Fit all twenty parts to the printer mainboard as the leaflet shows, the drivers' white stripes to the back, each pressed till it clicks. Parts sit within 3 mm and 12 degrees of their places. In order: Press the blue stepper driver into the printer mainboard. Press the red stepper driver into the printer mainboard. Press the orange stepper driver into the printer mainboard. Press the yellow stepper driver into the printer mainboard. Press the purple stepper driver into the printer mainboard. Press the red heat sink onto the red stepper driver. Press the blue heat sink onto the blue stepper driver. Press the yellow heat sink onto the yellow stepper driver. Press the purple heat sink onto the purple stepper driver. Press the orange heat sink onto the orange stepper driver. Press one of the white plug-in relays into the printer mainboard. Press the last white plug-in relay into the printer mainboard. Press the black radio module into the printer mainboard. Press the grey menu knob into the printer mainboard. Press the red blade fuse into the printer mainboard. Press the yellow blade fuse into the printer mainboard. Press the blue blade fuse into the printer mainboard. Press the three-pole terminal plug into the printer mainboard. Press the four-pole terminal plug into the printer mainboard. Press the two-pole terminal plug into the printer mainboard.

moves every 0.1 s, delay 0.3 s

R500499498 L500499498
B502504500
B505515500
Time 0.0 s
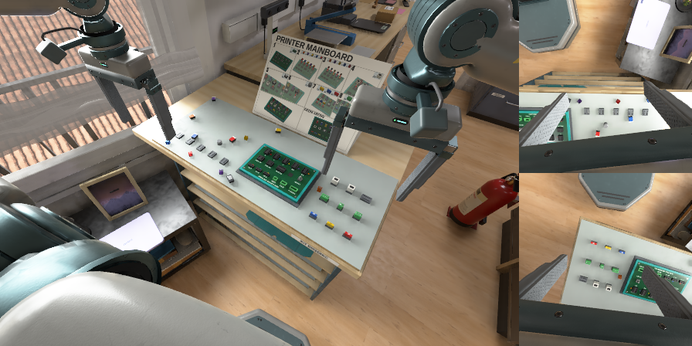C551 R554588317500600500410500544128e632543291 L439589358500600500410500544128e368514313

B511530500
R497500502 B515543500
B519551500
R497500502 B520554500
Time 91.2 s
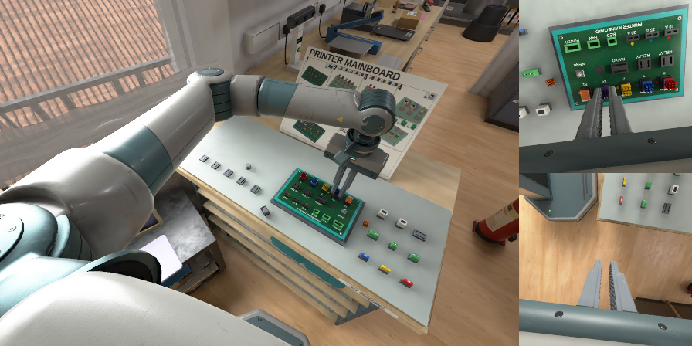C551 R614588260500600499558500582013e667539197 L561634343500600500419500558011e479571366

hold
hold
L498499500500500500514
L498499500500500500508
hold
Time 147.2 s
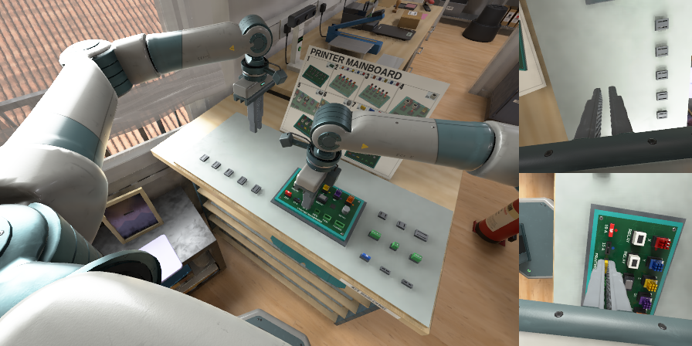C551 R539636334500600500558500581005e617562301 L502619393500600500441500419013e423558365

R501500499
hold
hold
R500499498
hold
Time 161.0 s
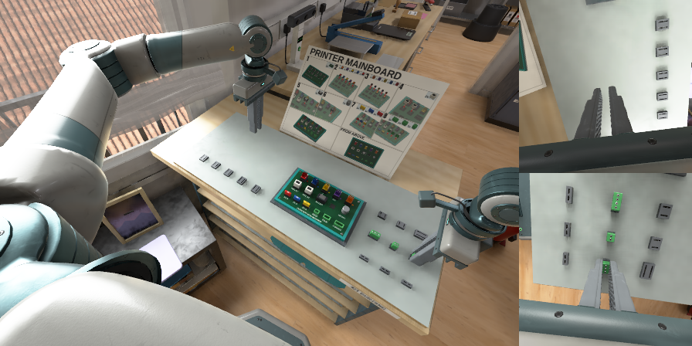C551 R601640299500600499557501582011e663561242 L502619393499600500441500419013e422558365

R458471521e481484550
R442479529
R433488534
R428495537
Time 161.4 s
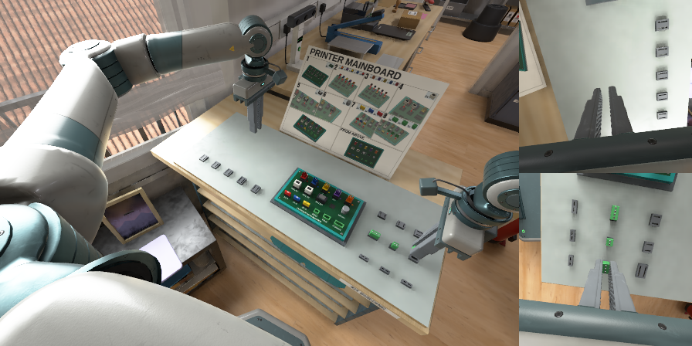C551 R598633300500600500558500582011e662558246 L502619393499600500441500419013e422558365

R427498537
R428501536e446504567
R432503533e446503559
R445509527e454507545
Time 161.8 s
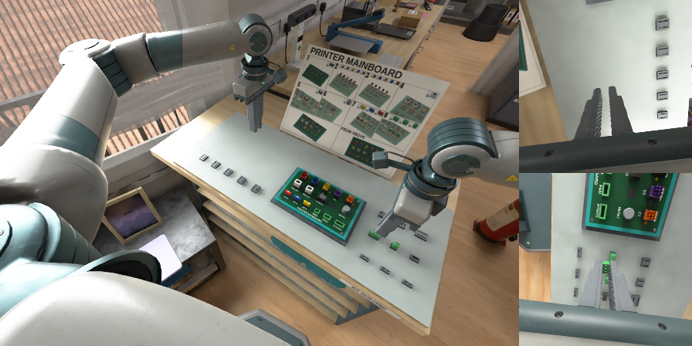C551 R578627311500600499557501582011e651555268 L502619393499600500441500419013e422558365

R461514519
R478515510
R490512504
R497507500
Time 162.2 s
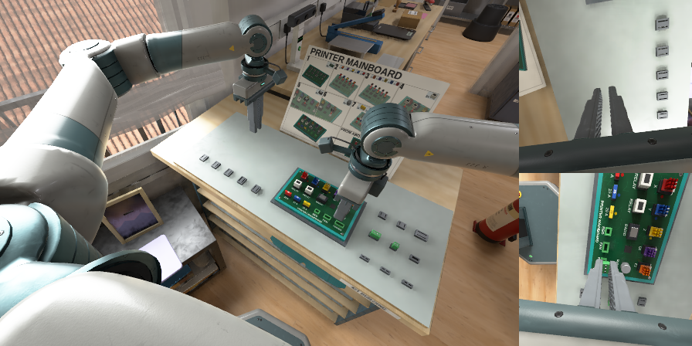C551 R555629323501600499557501582011e634556289 L502619393500600500441500419013e423558365

hold
hold
hold
hold
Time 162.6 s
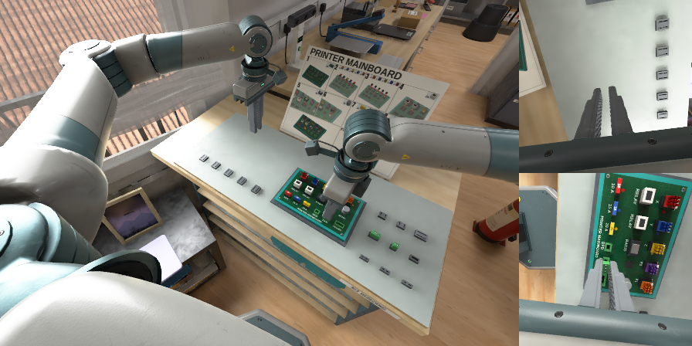C551 R551633325500600499557501582011e629559293 L502619393499600500441500419013e422558365

hold
hold
R502499498
hold
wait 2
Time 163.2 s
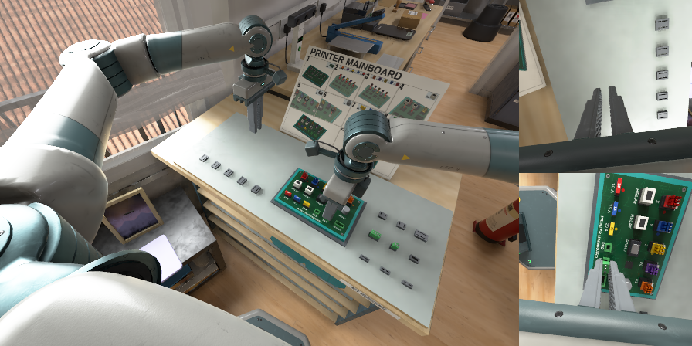C551 R551634325500600499557500582011e629560292 L502619393500600500441500419013e422558365

R500499499
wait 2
R500501499500501500500
R499503499
R499504499
R500505499501501500500
R500505499
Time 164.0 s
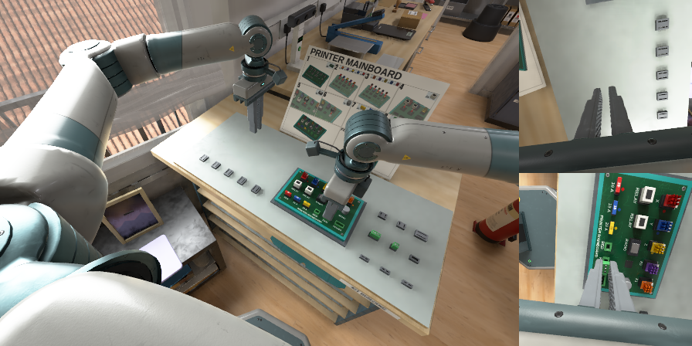C551 R551634324500600499557500582011e629560292 L502619393500600500441500419013e422558365

R501507498
R501510498
R501513498
R501513498
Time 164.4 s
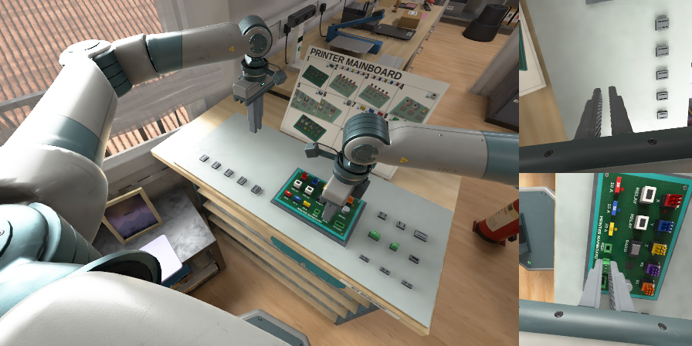C551 R551635325500600500559500581011e629561292 L502619393500600500441500419013e423558365

R500510499499500500500
R500504499
R500501499
R500500499
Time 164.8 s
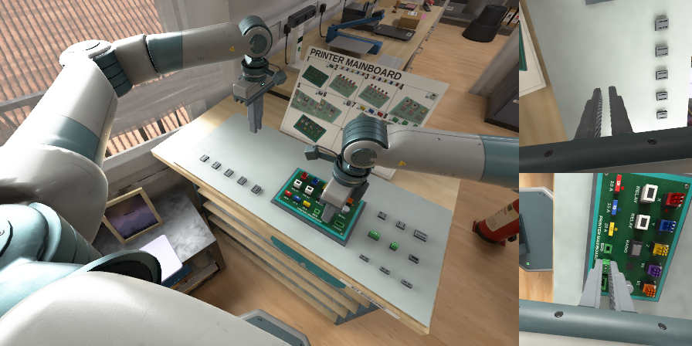C551 R551637325500600500559500581011e629562293 L502620393500600500441500419013e423558365

hold
hold
hold
R500500498501500500514
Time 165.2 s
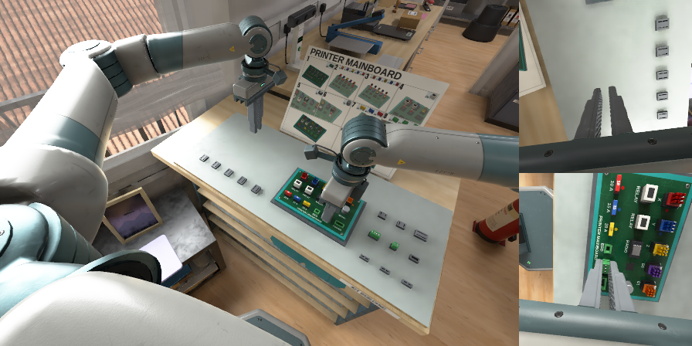C551 R551637325500600499559500581011e629562293 L502620393500600500441500419013e423558365

R500500499500500500508
hold
hold
R501497498
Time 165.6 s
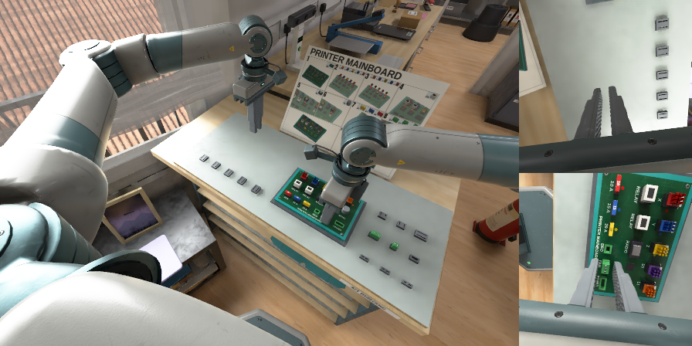C551 R551637325500600500559500581022e629562292 L502619393500600500441500419013e422558365

R501494498
R501489498
R502483498
R508482496
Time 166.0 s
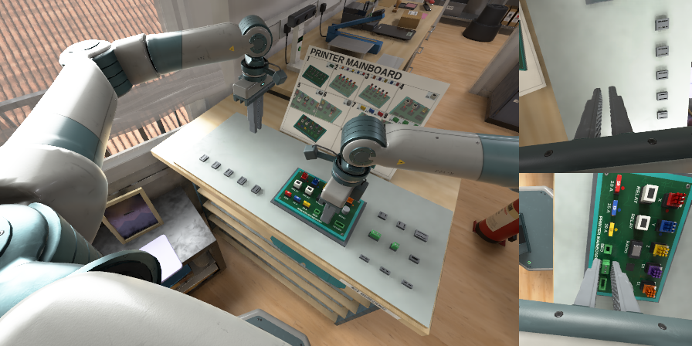C551 R551637325500600499559500581019e629562293 L502619393500600500441500419013e422558365

R518485492
R534491486
R549496480500499500500
R560499477
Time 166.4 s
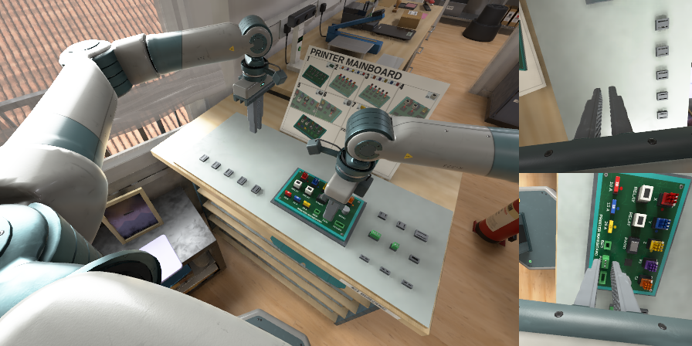C551 R552632324500600499559500581019e630559292 L502619393500600500441500419013e423558365

R562502475e545498448
R554506478e539499452
R540512483
R524514490
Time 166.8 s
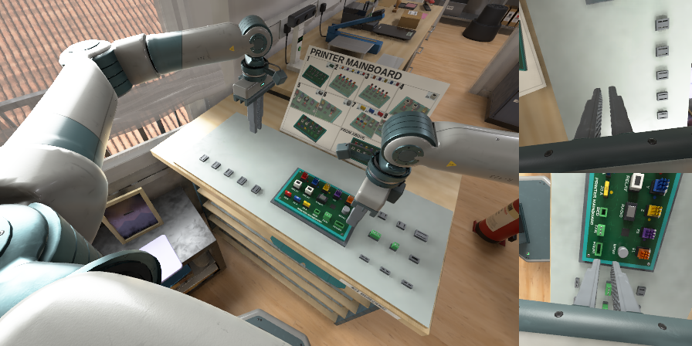C551 R567631319500600500558500581019e640558282 L502619393500600500441500419013e422558365

R512511495
R504507498
hold
hold
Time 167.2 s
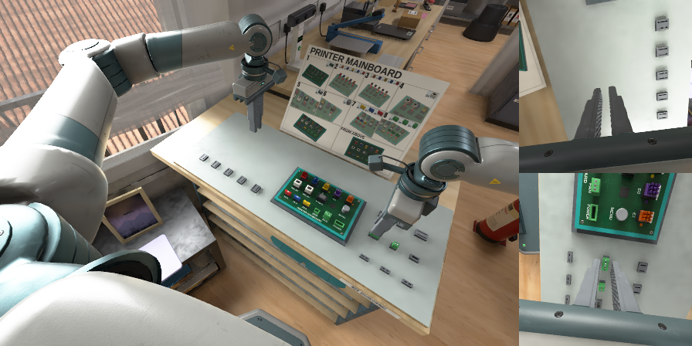C551 R580633314500600500558500581019e651558269 L502619393500600500441500419013e422558365

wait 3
R500500499
hold
hold
R500504498
R500508497
R500513497
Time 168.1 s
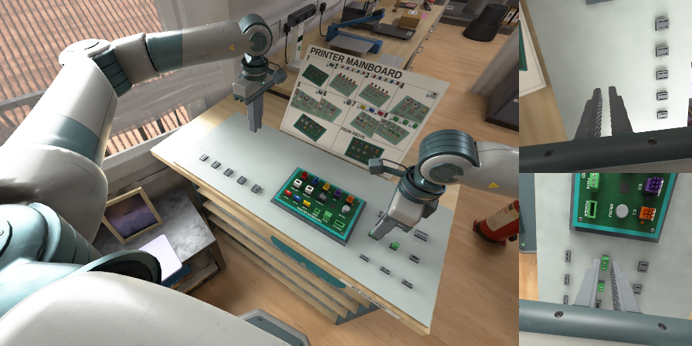C551 R580635314500600499558500581019e651559268 L502619393500600500441500419013e422558365

R500513497
R500510498
R500506499501499500481
R500502499
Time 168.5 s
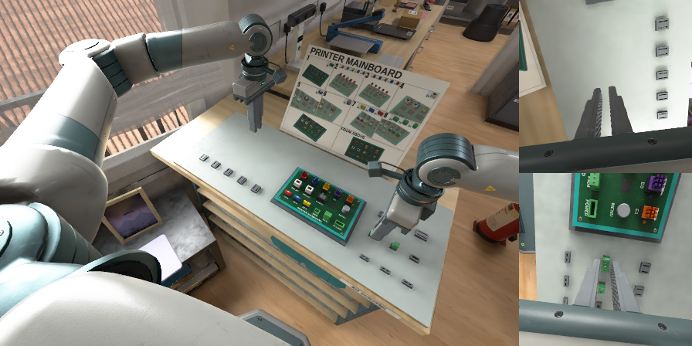C551 R580637313500600499558501581019e651560268 L502619393500600500441500419013e422558365

hold
R500500499500500500500
hold
R500495499
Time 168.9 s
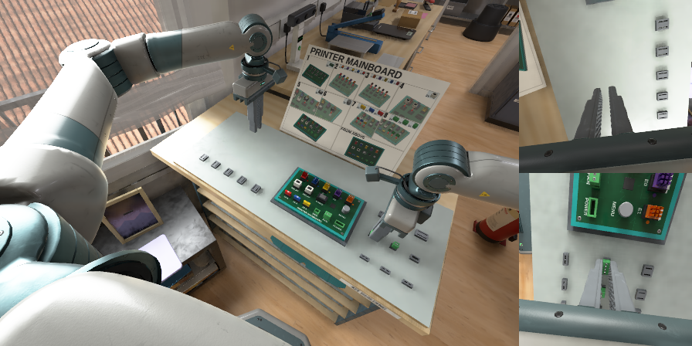C551 R580640313500600500558500582011e651562268 L502619393500600500441500419013e422558365

R498489499
R490478502
R478470505
R459470511
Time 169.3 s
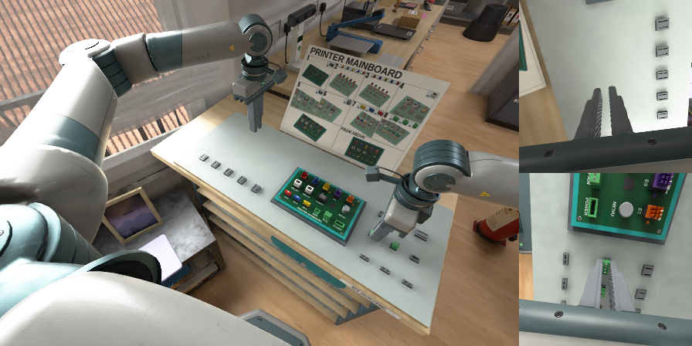C551 R580639313500600500557500582011e651562268 L502619393500600500441500419013e422558365

R445476515
R444490515e461495547
R454504511
R472510506
